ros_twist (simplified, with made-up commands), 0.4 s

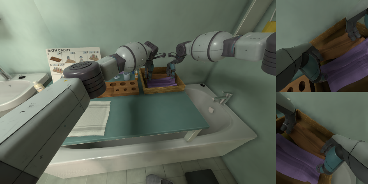R 950 -365 65, -25 0 -97, 97 1 -25, 52, tips 21 22 153, 30 94 154, 6 94 154. L 942 -172 67, -25 -1 -97, -97 -1 25, 53, tips 21 -21 153, 29 -94 155, 6 -94 154. Base. Head -6 41. Camera 240 -8 526, 75 -7 -66, -10 -100 0

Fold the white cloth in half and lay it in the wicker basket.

right_twist: {linear: {x: 0.029, y: 0.000, z: 0.018}, angular: {x: 0.00, y: -0.03, z: 0.00}}
right_gripper: {position: 0.052}
right_thumb: {thumb_x: 0.000, thumb_y: 0.000, thumb_z: 0.000}
right_index: {index_x: 0.000, index_y: 0.000, index_z: 0.000}
right_middle: {middle_x: 0.000, middle_y: 0.000, middle_z: 0.000}
left_twist: {linear: {x: 0.033, y: 0.000, z: 0.017}, angular: {x: 0.01, y: -0.03, z: 0.01}}
left_gripper: {position: 0.053}
left_thumb: {thumb_x: 0.000, thumb_y: 0.000, thumb_z: 0.000}
left_index: {index_x: 0.000, index_y: 0.000, index_z: 0.000}
left_middle: {middle_x: 0.000, middle_y: 0.000, middle_z: 0.000}
cmd_vel: {linear: {x: 0.000, y: 0.000}, angular: {z: 0.000}}
head: {pan: 0.00, tilt: 0.00}
